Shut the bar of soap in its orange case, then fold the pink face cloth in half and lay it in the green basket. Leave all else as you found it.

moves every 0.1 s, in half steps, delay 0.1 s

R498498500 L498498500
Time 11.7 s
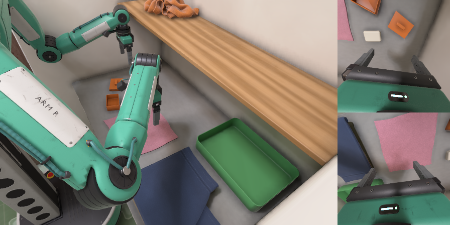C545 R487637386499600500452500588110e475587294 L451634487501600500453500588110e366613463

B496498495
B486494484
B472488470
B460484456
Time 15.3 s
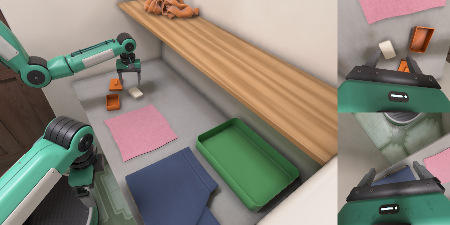C545 R452637315499600500483499599110e411587231 L459653456500600500402500480076e376611413

L518542535502440500500
L516540525502450500500
L511530514502462500500
L505514505502478498500
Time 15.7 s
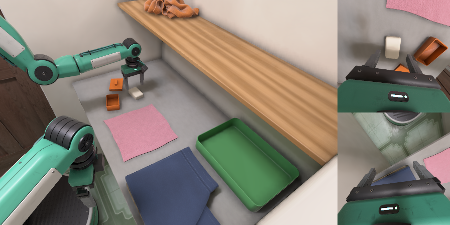C545 R452637315499600500483500599110e411587231 L463662463499600499419499442076e384607412

hold
hold
hold
hold
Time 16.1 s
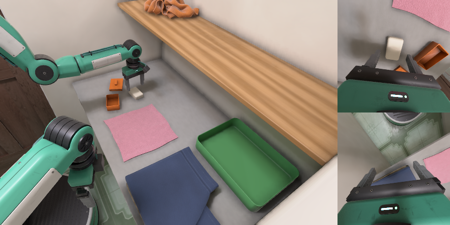C545 R452637315499600500483500599110e411587231 L463663463500600500422500437076e385606412

hold
L496498501
hold
L496496501
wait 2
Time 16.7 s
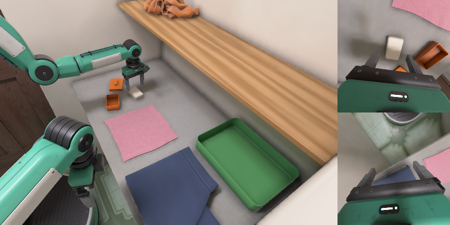C545 R452637315499600500483499599110e411587231 L463663463500600500422500437076e385607412

L498500500
L498514500500500500494
L500536500
L500546498
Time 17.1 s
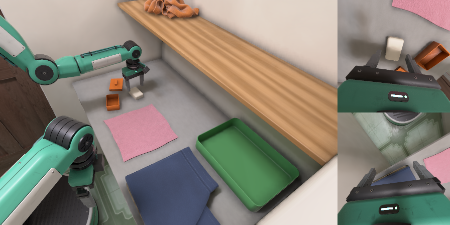C545 R452637315499600500483499599110e411587231 L463665463500600500422500437070e385607412

L500540498
L498524500
hold
hold
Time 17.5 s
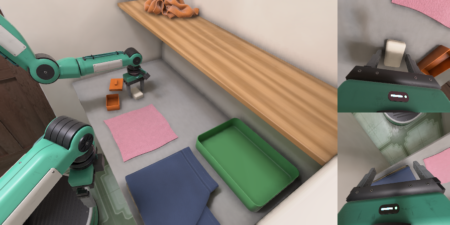C545 R452637315499600500483499599110e411587231 L463673463500600500422500437070e385606413

hold
hold
L498498498500502500460
L498498498500502500460
L498498500500500500460
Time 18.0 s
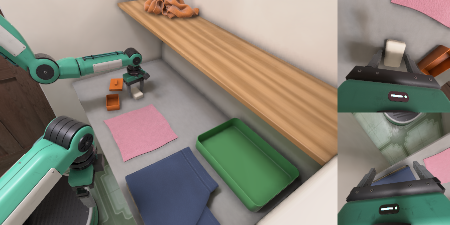C545 R452637315499600500483499599110e411587231 L463673463500600500422500437055e385606413

L498498500500500500490
L498498500500500500490
L498498500500500500490
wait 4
L500466500
L495434497500502500500
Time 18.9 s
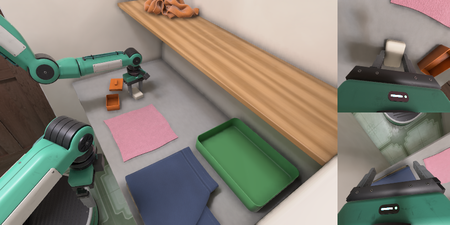C545 R452637315499600500483499599110e411587231 L463672463500600500422500438051e385606413

L469432478500514500500e471516482
L437450456500528500500e440530470
L418474442500536500500e420536462
L412490435498542500500
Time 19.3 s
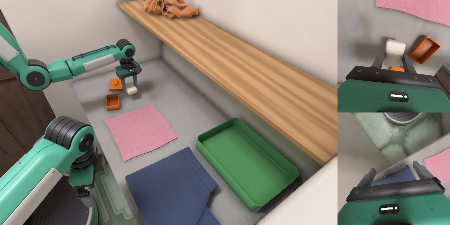C545 R452637315499600500483499599110e411587231 L455660457501600501414501449051e377610408

L420500444498538502500
L434502453498532502500
L452502468498522500500
L467500479500514500500
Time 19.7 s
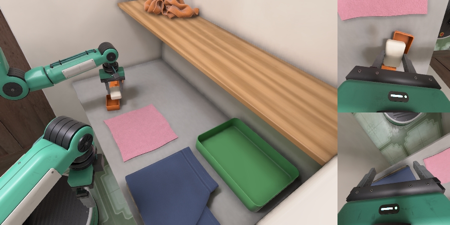C545 R452637315499600500483499599110e411587231 L439659445500600500404500474051e359616401

L483498489500508500500
hold
L498500500
L498500500
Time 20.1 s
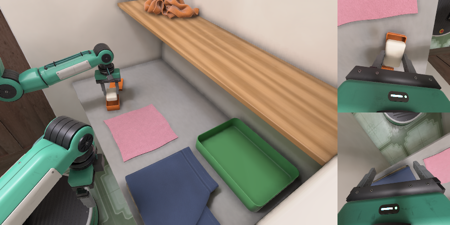C545 R452637315499600500483499599110e411587232 L436660443500600500402500478051e354617399

hold
hold
L497510497
L497524495500502500500
L497528497
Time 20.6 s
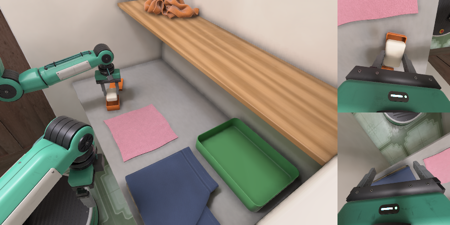C545 R452637315499600500483499599110e411587232 L436660443500600500402500478051e354617399

L498524498
L498522500
L498518500
L498510500
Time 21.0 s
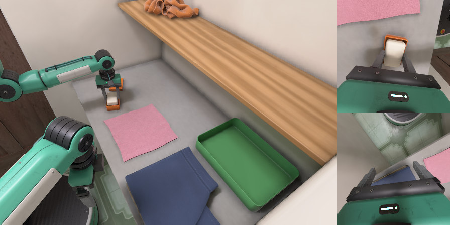C545 R452637315499600500483499599110e411587232 L436667442500600500402500479051e353617399

hold
L498498500
hold
L498500500500500500521
hold
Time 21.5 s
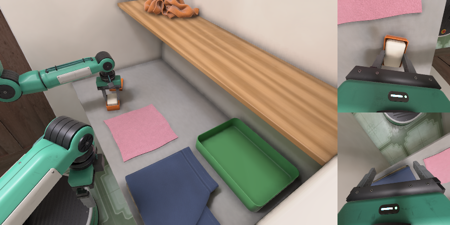C545 R452637315499600500483499599110e411587231 L436668442500600500402500479051e353617399

L498498500
hold
hold
hold
L498474517500500500468
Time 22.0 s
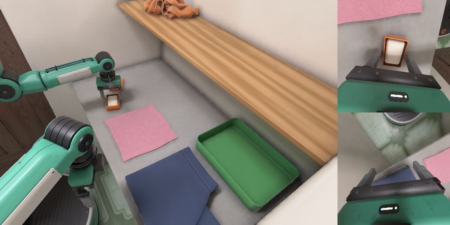C545 R452637315499600500483499599110e411587232 L436668442500600500402500479072e353617399

L496454538500502500500
L492466575500506500500
L491488606500508500500
L491498619500510500500e513494589
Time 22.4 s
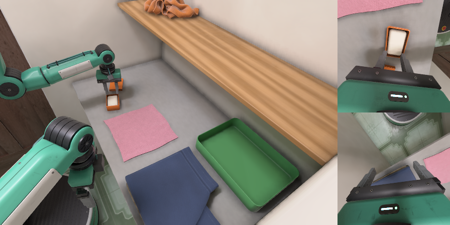C545 R452637315499600501483499599110e411587232 L435662451500600500402500481040e355617404

L490500613498510500500
L489498599500506500500
L492496575500504500500
L495496552500504500500
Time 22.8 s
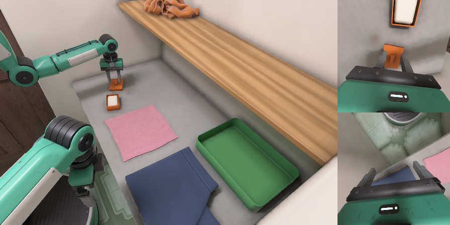C545 R452637315499600500483500599110e411587231 L433662475500600500401500488040e357616422

L496498536
L496498519502502498500
hold
L498498498500500500500
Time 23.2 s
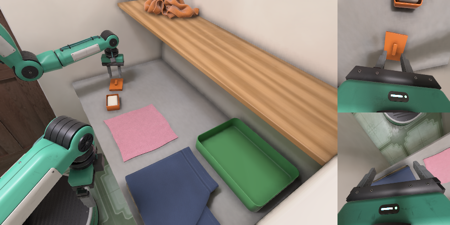C545 R452637315499600500483500599110e411587231 L433662484500600500401500490040e358614428

hold
L500504498500500500492
L498526498
L497548497
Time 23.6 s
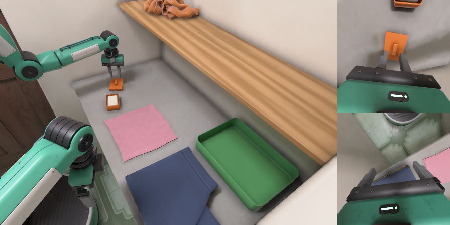C545 R452637315499600500483500599110e411587231 L433663484500600500401500490032e358614428

L497548495
L497536497
L498518498
hold
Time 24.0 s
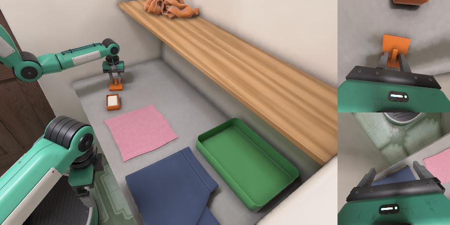C545 R452637315499600500483500599110e411587231 L433673483500600500401500490032e358614427

hold
hold
hold
L498498498
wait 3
L498498498500500500468
hold
hold
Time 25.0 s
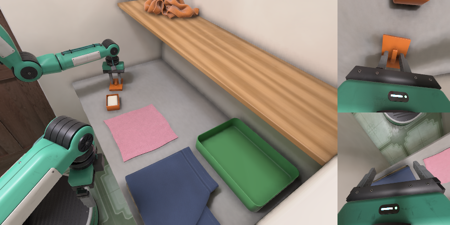C545 R452637315499600500483500599110e411587231 L433673483500600500401500490032e358614427

hold
hold
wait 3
L498466500
L499436494
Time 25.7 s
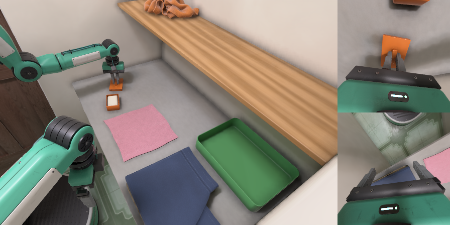C545 R452637315499600500483500599110e411587231 L432672483500600500401500490013e358614427

L501432467502498498500
L502446436503496497500
L504470407505494497500
L505490390505492495500
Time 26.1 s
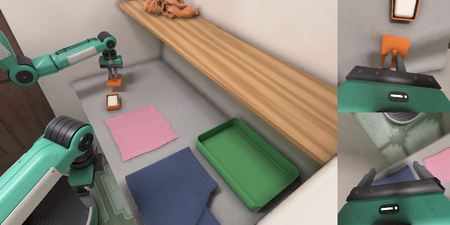C545 R452637315499600500483500599110e411587231 L433660476502600501401502489013e356616422

L505500390505490495500e477508423
L504502397503492495500
L503502413503494495500
L501502432503494497500
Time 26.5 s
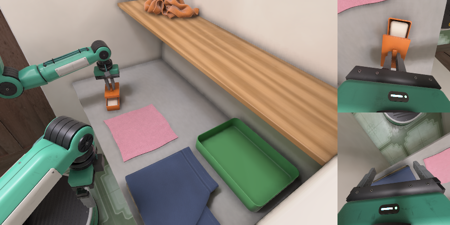C545 R452637315499600500483499599110e411586232 L434659453505600505402506482013e351618404

L501500451502496498500
L501500467500498498500
L499498484
hold
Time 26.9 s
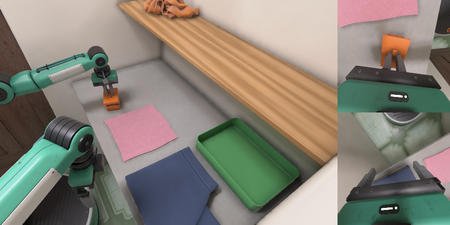C545 R452637315499600500483499599110e411587232 L435660440507600507403508479013e349617395

hold
hold
hold
L498508502502500500500
L498516502504500499500
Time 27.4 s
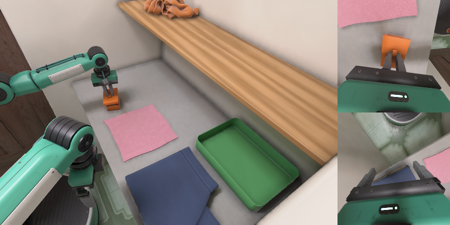C545 R452637315499600500483499599110e411587232 L435660440507600507403508479013e349617395

L496518501
L498516500
L502510508
L505504515498500502500
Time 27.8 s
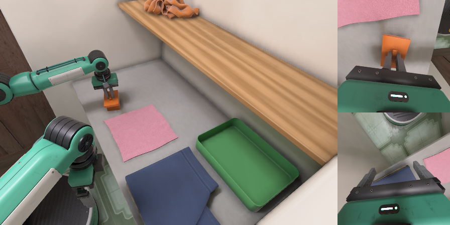C545 R452637315499600500483499599110e411587232 L435664441507599508403509479013e348618395

L507504513495500505500
L504506507490500508500
L501508504492500508500
L498510502493500508500
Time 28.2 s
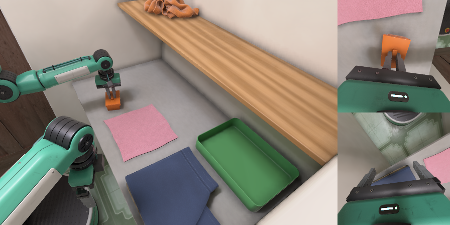C545 R452637315499600500483499599110e411587232 L436665443502600503402503479013e352617398

L498508500
L498506500
hold
hold
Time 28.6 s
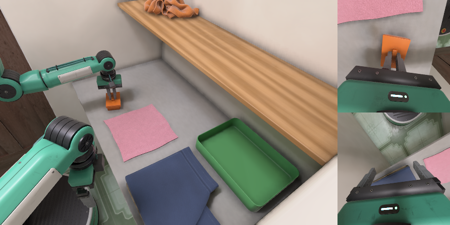C545 R452637315499600500483499599110e411587232 L436667443499600501402500479013e354617399

hold
L498498500500500500523
hold
hold
hold
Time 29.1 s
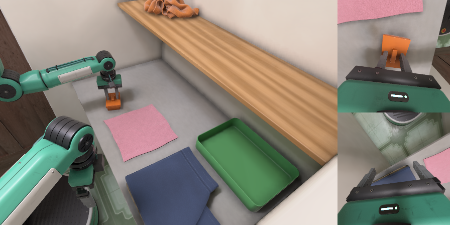C545 R452637315499600500483499599110e411587231 L436667443499600501402500479035e354617399

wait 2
R505504515500506500460 L503474497500504500504
R515510530500514500460 L507454494500510500500
R521516540500518500460 L510462492500530500500
R525520548500522498462 L510484492500550500500e494504538
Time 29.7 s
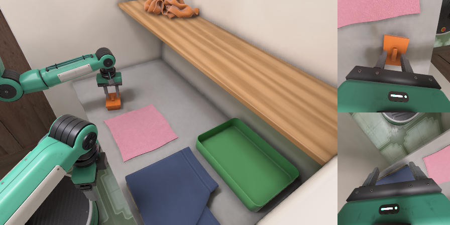C545 R454638318499600501488499599078e412588235 L437662442499600501402500482040e355617399

R529522555500524498500 L512494489498558500500e494504546
R530522561500526500500 L513498487498560500500
R532522561500528500500 L515500486498560500500
R532524561500528498500 L517500484498560500500
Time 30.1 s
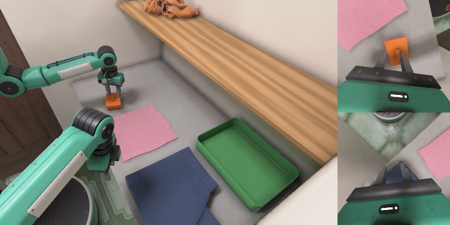C545 R459643328499600500503500600040e416593248 L440660440500600501402500518040e353618407

R531524559500526498500e510516574 L517498484498558500500
R531524559502528498500 L515498484500558500500
R532524561502528498500 L515500486500560500500
R534524560500528498500 L515500484498560500500
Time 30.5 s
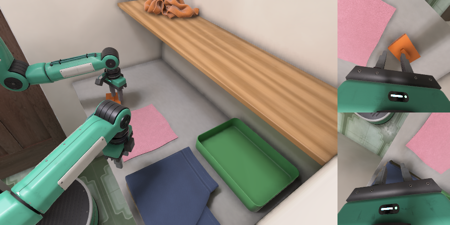C545 R468649343499600500527500596040e419596264 L445660436500600502423499564040e354617416

R532524561500528500500e526488570 L517500484498560500500
R534522560502528500500e529482567 L517500484498560500500
R533522558500526498500 L517498484498558500500
R529522555500526498500 L517498484498558500500
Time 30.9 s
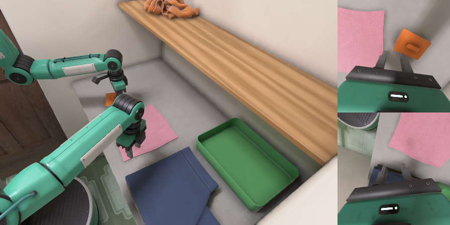C545 R475655357499600500547500588040e423594280 L449661433500600501461499592040e356615424

R528520553502524498500e521476567 L517498484500560500500
R525520548502522498500e522472561 L515498484500560500500
R523516540500520498500 L517498484498560500500
R518512535500516500500 L517498484498558500500
